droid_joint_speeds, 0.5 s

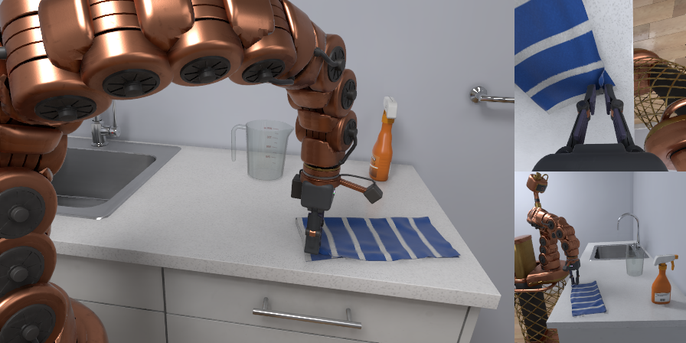R joints 27 6 29 22 -57 24 71, 338 -394 934, 0 0 -100, -99 16 0, 15. Torso joints 553. Camera -277 -361 1313, 92 12 -37, 14 -99 4

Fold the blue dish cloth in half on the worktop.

[0.00, 0.00, 0.00, 0.00, 0.00, 0.01, -0.01, 0.84, 0.000]
